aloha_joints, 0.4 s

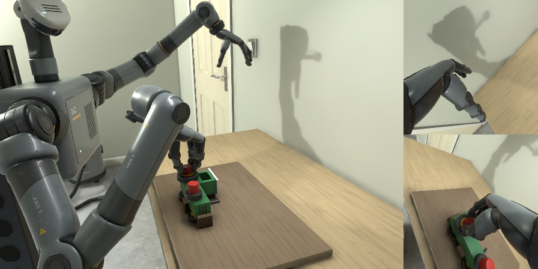R joints 19 33 6 130 -120 105 172, 417 -137 110, 0 0 -100, 70 71 0, 16, tips 23 31 123, 25 67 124, 6 61 123, -14 43 57. L joints 78 76 -36 73 -101 90 -167, 627 324 330, 0 0 -100, -100 0 0, 96, tips 17 13 122, 29 -106 123, 6 -107 125, -18 -107 121. Torso joints 538. Camera 427 -826 428, 5 95 -32, 100 -7 -5
[1.359, 1.322, -0.633, 1.272, -1.770, 1.564, -2.918, 1.00, 0.017, 0.013, 0.122, 0.029, -0.106, 0.123, 0.006, -0.107, 0.125, -0.018, -0.107, 0.121, 0.326, 0.579, 0.103, 2.268, -2.090, 1.833, 3.006, 0.17, 0.023, 0.031, 0.123, 0.025, 0.067, 0.124, 0.006, 0.061, 0.123, -0.014, 0.043, 0.057, 0.538]

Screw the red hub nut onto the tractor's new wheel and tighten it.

[1.359, 1.321, -0.634, 1.271, -1.770, 1.564, -2.918, 1.00, 0.017, 0.013, 0.122, 0.029, -0.106, 0.124, 0.006, -0.107, 0.125, -0.018, -0.107, 0.121, 0.339, 0.584, 0.103, 2.224, -2.022, 1.832, 2.904, 0.25, 0.024, 0.027, 0.123, 0.025, 0.071, 0.124, 0.006, 0.064, 0.124, -0.013, 0.043, 0.056, 0.538]
